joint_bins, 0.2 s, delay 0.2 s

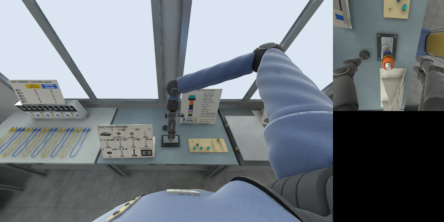R joints 92 34 -115 118 -67 -7 2, 599 -127 221, -4 3 -100, -98 18 5, 145, tips 0 -85 177, 15 83 179, -15 82 179. Torso joints 940. Base. Head -9 48. Camera 136 -19 953, 66 -10 -75, -16 -99 0

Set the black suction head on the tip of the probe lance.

135 120 130 120 125 138 129 197 128 130 129 128 123 128 128 122 129 120 128 128 128 128 128
